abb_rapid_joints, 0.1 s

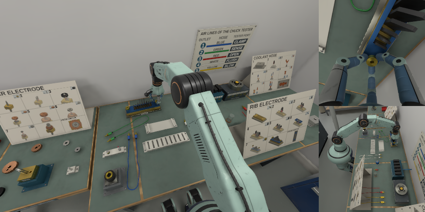R joints 0 47 56 1 65 3, 636 7 61, 2 2 -100, 100 -6 2, 22, tips 0 -19 146, 17 9 146, -17 9 146. Torso joints 222. Base. Camera 51 184 650, 66 -22 -72, -32 -95 0
MoveAbsJ [-0.2,47.3,56.3,1.1,65.4,3.3], vmax, fine, tool0;
g_MoveTo 22.0;
Set_thumb [0.0,-18.9,145.9];
Set_index [17.0,9.4,146.3];
Set_middle [-16.6,8.9,145.7];
Set_torso [221.6];
Set_base [0.0,0.0,0.0];

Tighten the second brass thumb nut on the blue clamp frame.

MoveAbsJ [-0.2,47.6,55.6,1.3,65.8,31.7], vmax, fine, tool0;
g_MoveTo 7.2;
Set_thumb [0.0,-5.1,139.0];
Set_index [-2.4,0.7,135.3];
Set_middle [0.0,-0.4,136.5];
Set_base [0.1,-0.2,0.0];
